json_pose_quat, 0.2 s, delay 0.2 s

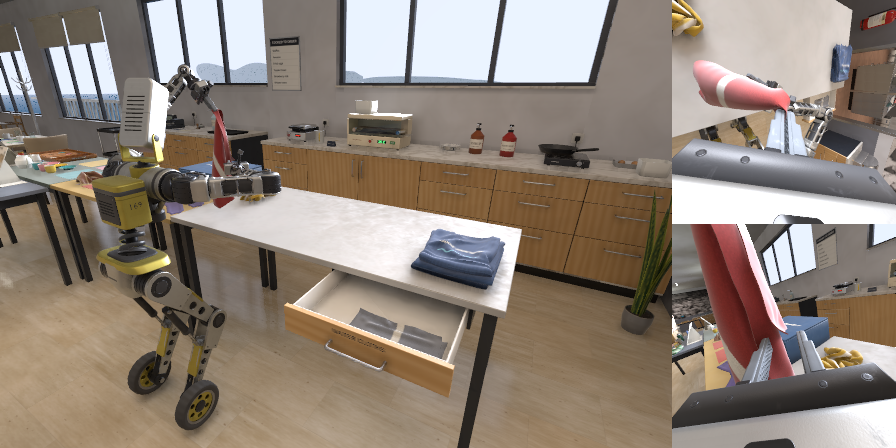R 499 12 1097, 60 80 9, 80 -60 0, 36. L 467 72 1349, 12 -63 -77, -28 -76 58, 2. Base. Camera -694 -1298 1448, 80 48 -37, 51 -86 1
{"right": {"position": [0.499, 0.012, 1.097], "rotation": [0.330, -0.604, -0.303, -0.659], "gripper": 0.036}, "left": {"position": [0.467, 0.072, 1.349], "rotation": [0.326, 0.933, -0.114, 0.106], "gripper": 0.002}, "base": [0.000, 0.000, 0.000]}

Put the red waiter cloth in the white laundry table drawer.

{"right": {"position": [0.501, 0.012, 1.107]}, "left": {"rotation": [0.326, 0.932, -0.114, 0.106], "gripper": 0.001}}
